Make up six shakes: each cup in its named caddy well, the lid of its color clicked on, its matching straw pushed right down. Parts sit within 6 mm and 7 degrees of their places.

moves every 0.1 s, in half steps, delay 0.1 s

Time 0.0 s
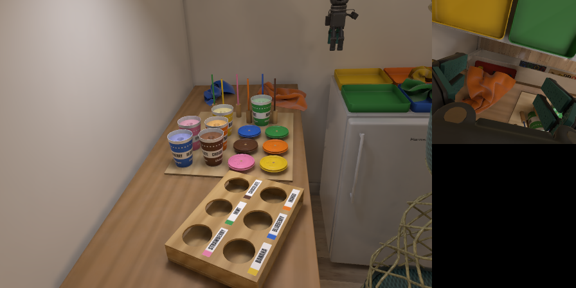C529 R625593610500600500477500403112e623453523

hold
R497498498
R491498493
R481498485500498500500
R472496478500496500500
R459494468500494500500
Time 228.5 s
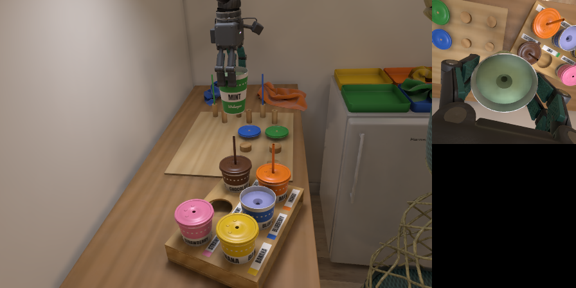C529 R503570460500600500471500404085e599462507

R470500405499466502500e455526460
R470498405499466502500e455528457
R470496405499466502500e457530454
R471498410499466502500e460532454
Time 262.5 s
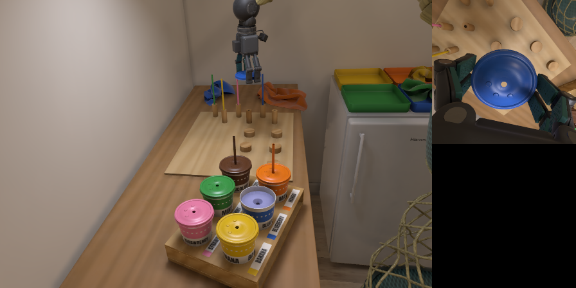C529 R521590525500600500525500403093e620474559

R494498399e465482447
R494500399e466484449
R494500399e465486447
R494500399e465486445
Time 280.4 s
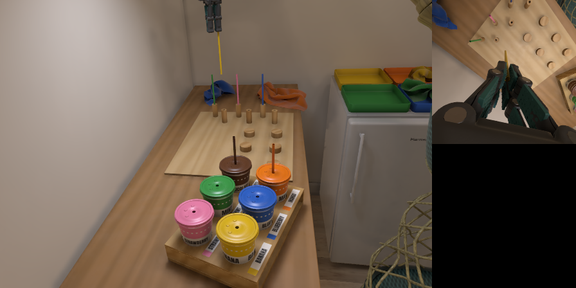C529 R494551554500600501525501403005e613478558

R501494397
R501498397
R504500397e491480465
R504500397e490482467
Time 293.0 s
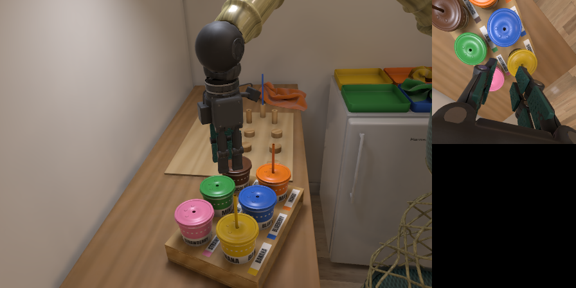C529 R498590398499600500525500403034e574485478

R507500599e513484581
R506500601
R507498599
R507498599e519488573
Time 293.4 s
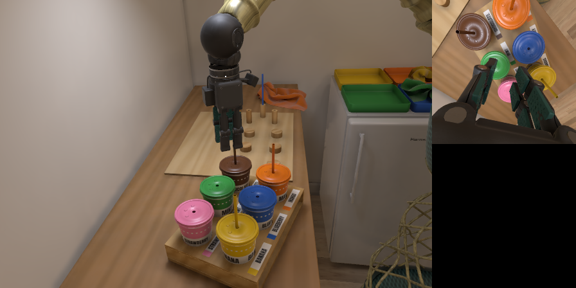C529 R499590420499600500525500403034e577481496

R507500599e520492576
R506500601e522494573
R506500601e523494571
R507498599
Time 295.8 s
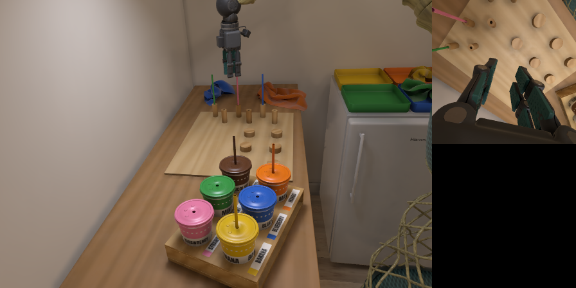C529 R508590552500600500525500403034e619492575

R506502596e524522531
R505502595e521522529
R506502591e518524526
R506506581
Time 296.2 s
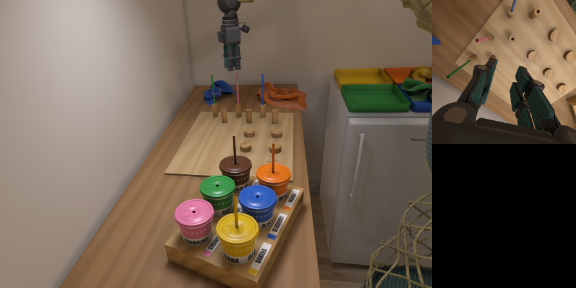C529 R509591570500600500525500403034e623496580

R506514568
R503522548
R501528528
R500524513
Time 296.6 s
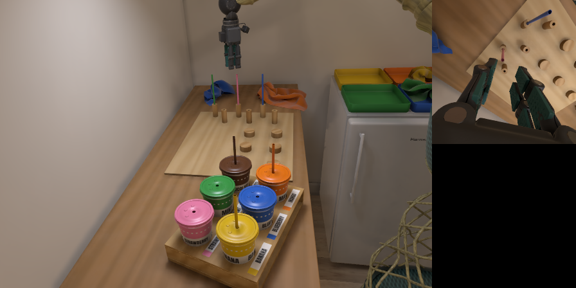C529 R510596584500600500525500403034e625501584

R500516503
R501508498
hold
hold
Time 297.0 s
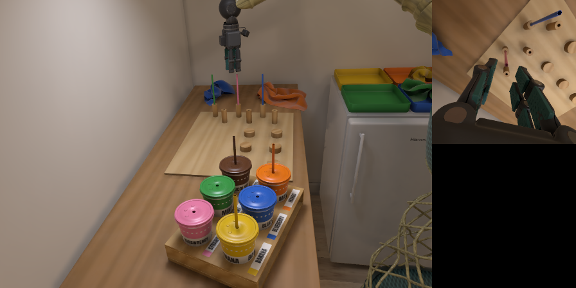C529 R510598585500600500525500403034e624502585

hold
R498502499
R498504499500500500503
R498512499500500500503
R498518499500500500492e496512505
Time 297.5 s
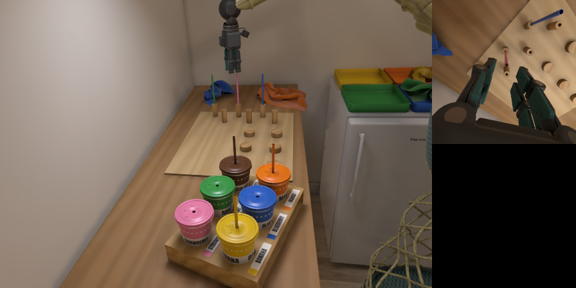C529 R510599585500600500525500403037e624502585

R501526498e495516506
R500530500500500500491e494514505
R500532500
R500532500
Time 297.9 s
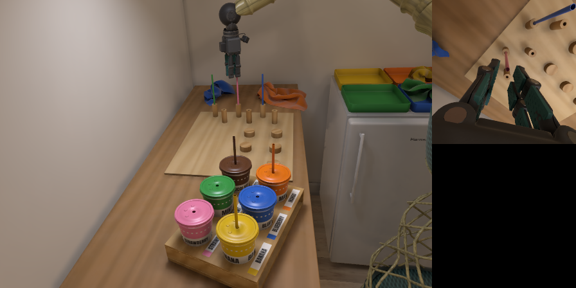C529 R510606585500600500525500403026e622505586

R501526498
R501520498
R500514497
R500508497500500500503
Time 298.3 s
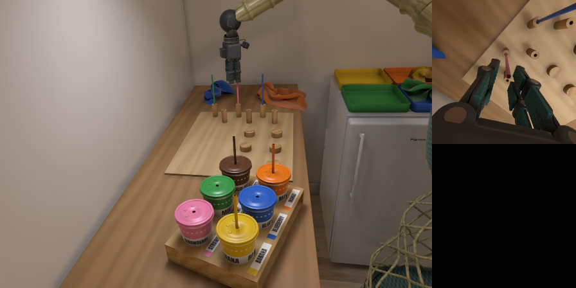C529 R510611585500600500525500403026e621507586

hold
R500500500500500500496
hold
hold
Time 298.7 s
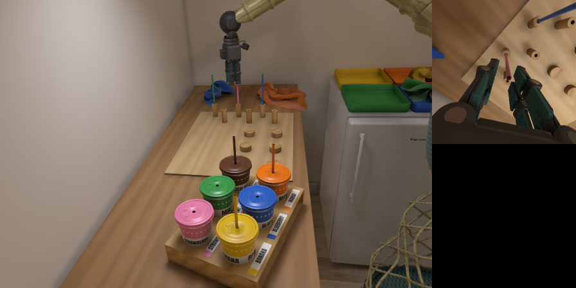C529 R510612585500600500525500403024e621507586

hold
hold
R501498498500500500476
hold
hold
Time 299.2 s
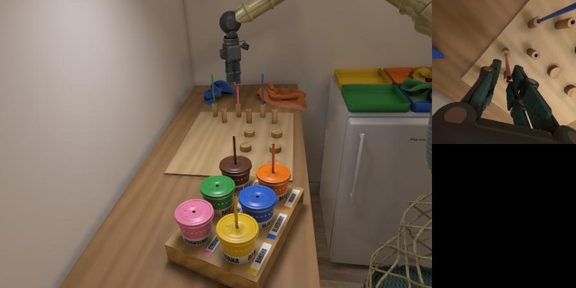C529 R510612585500600500525500403006e621507586

hold
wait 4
R500494497
R500488497
R500478497
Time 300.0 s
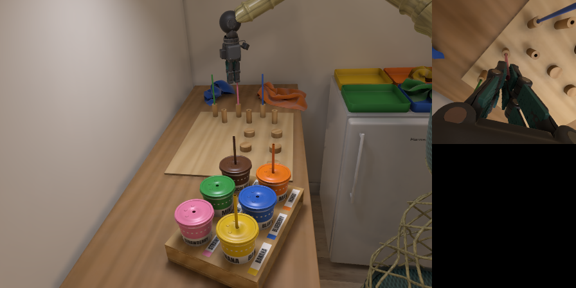C529 R510611585500600500525500403005e621507586

R500468500
R500458500e512490501
R501450498
R501440498
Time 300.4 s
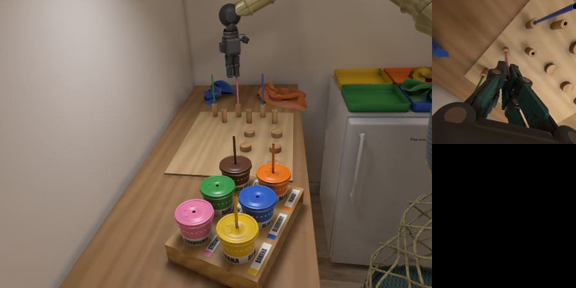C529 R510602585500600500525500403005e623504585

R500430497
R500420497e515474491
R500412497e516474492
R501404498e514472488
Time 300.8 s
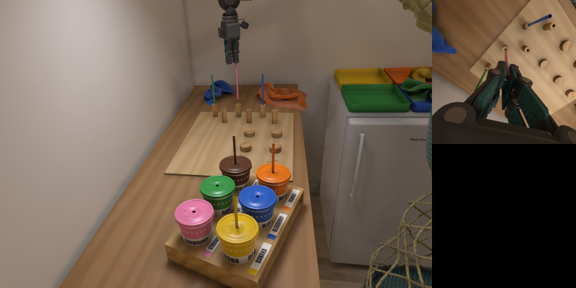C529 R510585585500600500525500403005e627498584

R500400497e512468484
R497398488e509466479
R497400475e504464475
R493412457e498464470
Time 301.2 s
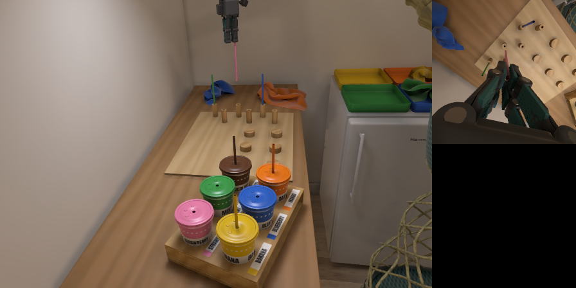C529 R510563583500600500525500403005e629491580

R489426439e492464468
R484448419e484468465
R481468407e480472464
R480484401e475476463
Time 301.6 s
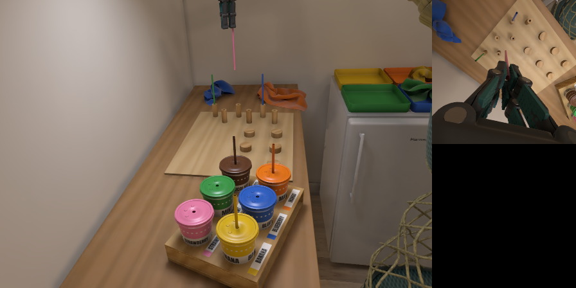C529 R506551566500600500525500403005e626483572

R480492398e475478463
R481498397e472480461
R478500397e471480460
R478500397e468482460
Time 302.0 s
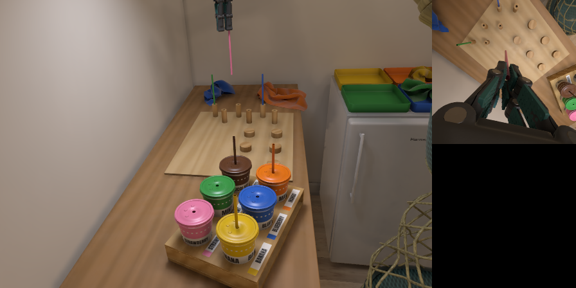C529 R502550544500600500525500403005e620479563

R481498397e469484458
R482500400e469486455
R480500398e466486453
R480500396e465486450
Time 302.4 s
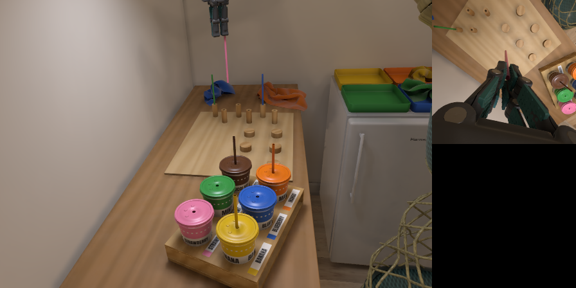C529 R498550522500600500525500403005e612475553

R481498397e465488447
R482498400e466490449
R482500402e466492449
R480500401e465492445
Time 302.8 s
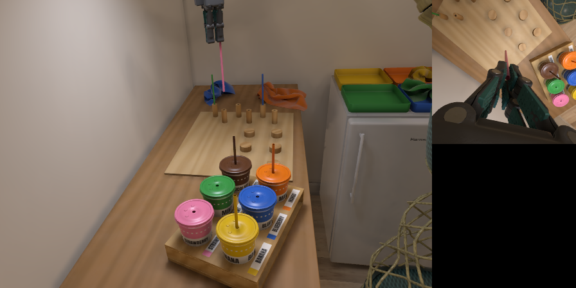C529 R493550500500600500525500403005e604472541

R480500398e464494442
R480498398e464496439
R480500398e465498437
R480500398e466500436
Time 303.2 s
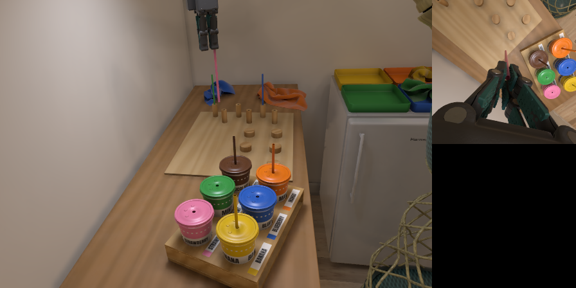C529 R489550478500600500525500403005e596471527

R482500400e466504436
R482500400e467506434
R482500400e467508431
R480498398e468510430
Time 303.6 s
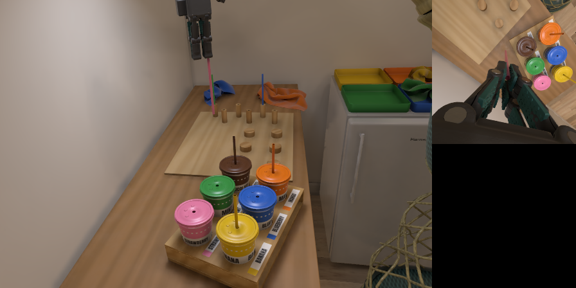C529 R484550456500600500525500403005e589473512

R480500398e468512430
R480500398e468514427
R480500398e469518425
R482502400e472520425
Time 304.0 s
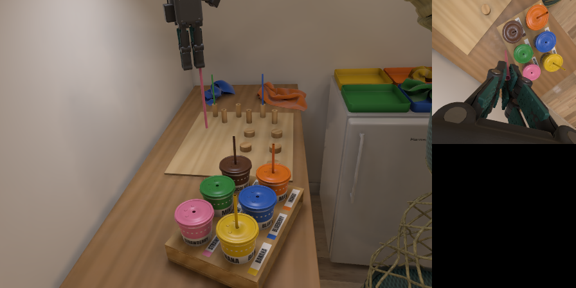C529 R480550437501600500525500403005e583475500

R482502400e473524424
R482500400e474528422
R482502400e474532419
R482504400e475536418
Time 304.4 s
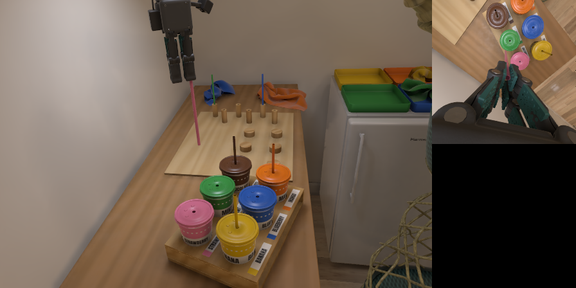C529 R476550412501600500525500403005e575482478

R482510402e478540417
R485532418e479542433
R488552437e481540452
R493566467e484530478
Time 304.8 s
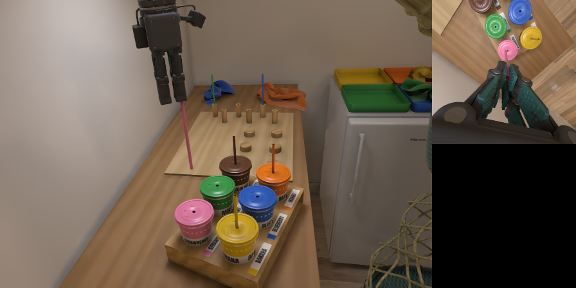C529 R472557394501600500525500403005e570492463

R497568490e488520499
R500560503e490512510
R500552503e491510508
R500542500e494510505
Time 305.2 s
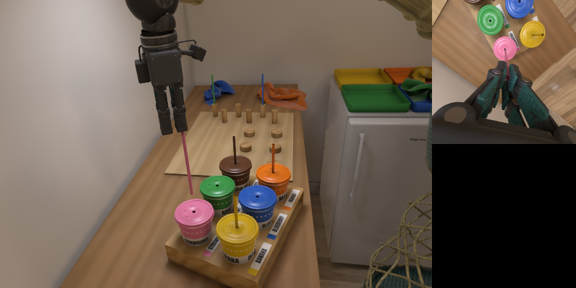C529 R472570392500600500525500403005e568495463

R500534500e495510504
R500522503
R500514503
hold
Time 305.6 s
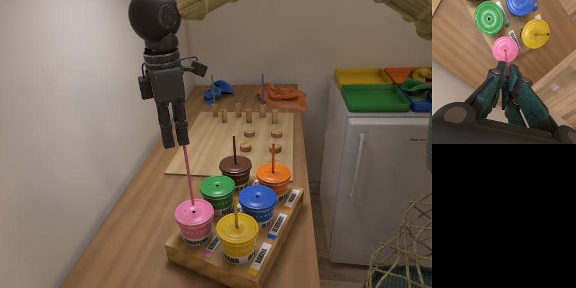C529 R472576393500600500525500403005e567497463

R501502498
hold
hold
hold
R498502499
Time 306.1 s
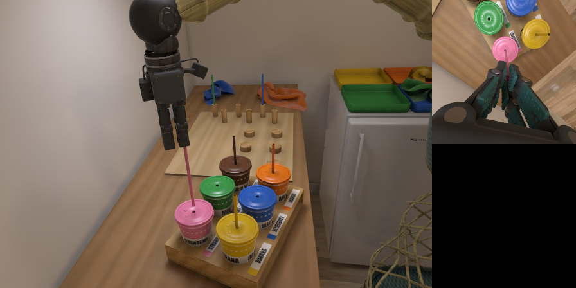C529 R472576392500600500525500403005e567497463

R498504499
R500508500
R500508500
R500508500
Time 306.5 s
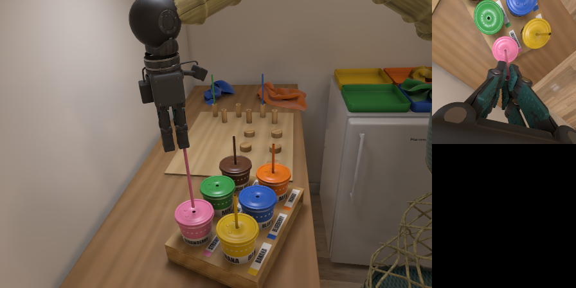C529 R471578392500600500525500403005e566498463

R500508500
R500508500
R500506500
R500506500
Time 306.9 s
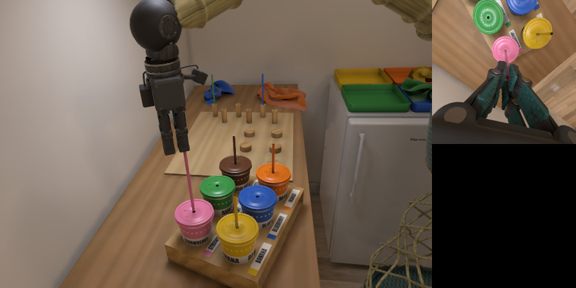C529 R471579392500600500525500403005e566498463

R500506500
R502506501
R502506501
R500506500
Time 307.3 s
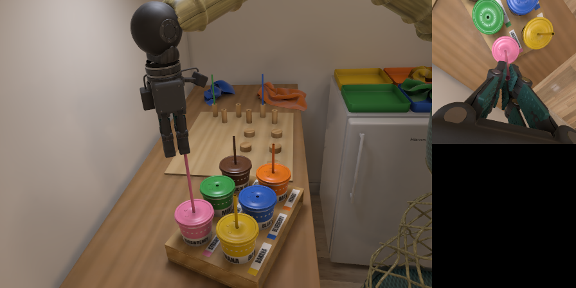C529 R471581392500600500525500403005e566499463

R500506500
R500508500
R500508500
R500510500
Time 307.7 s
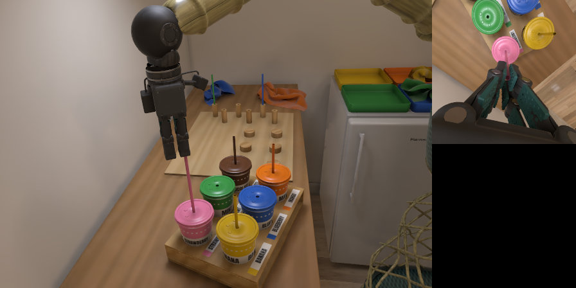C529 R471583392500600500525500403005e565499463

R500512500
R501512498
R501510498
R502510501
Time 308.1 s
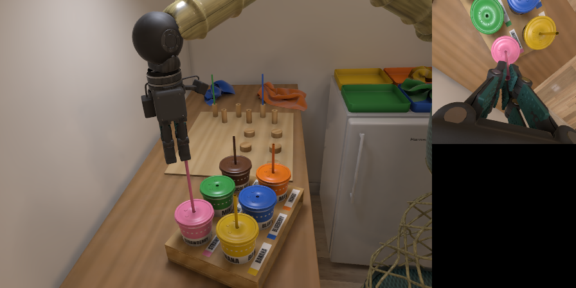C529 R471585392500600500525500403005e565500463

R502512501
R500512500
R501510498
R501510498
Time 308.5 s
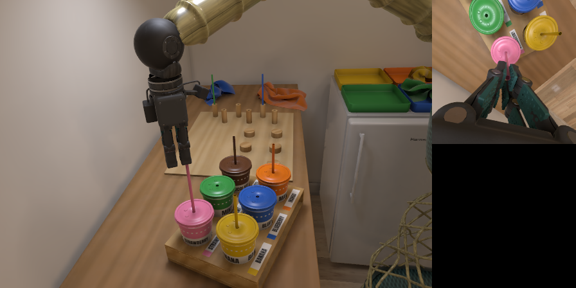C529 R471588392500600500525500403005e565501463

R500510500
R500510500
R500510500
R500510500
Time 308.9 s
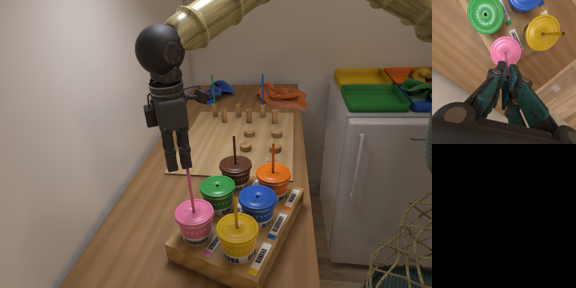C529 R471590392500600500525500403005e564502463

R500510500
R501512498
R501512498e495506504
R500510500e496506505
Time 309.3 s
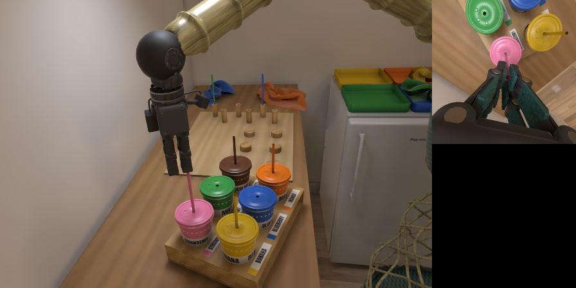C529 R471592392500600500525500403005e564502462

R502510501e498506503
R502512501e497506500
R500510500e497504500
R500510500
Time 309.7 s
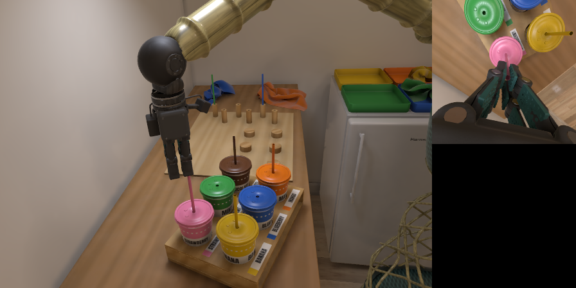C529 R471595392500600500525500403005e563504463

R501512498
R501512498
R500510500
R500510500
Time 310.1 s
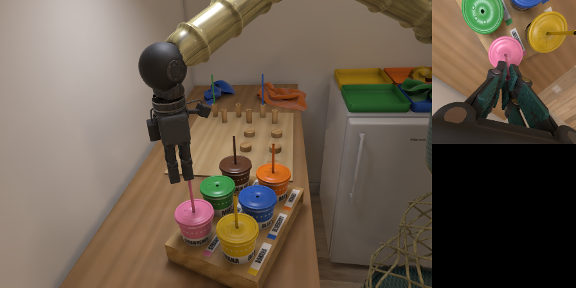C529 R471598392500600500525500403005e562505463

R500510500
R500512500
R500512500
R500512500
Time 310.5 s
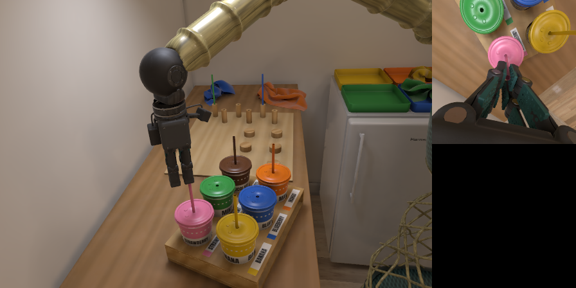C529 R471600392500600500525500403005e562506463

R500510500
R500510500
R500512500
R500512500
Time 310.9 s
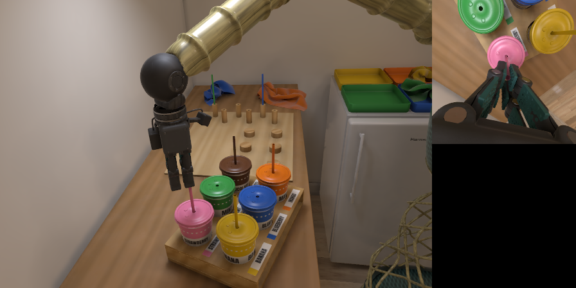C529 R471603392500600500525500403005e561507462

R500510500
R503510500
R503510500
R500510500
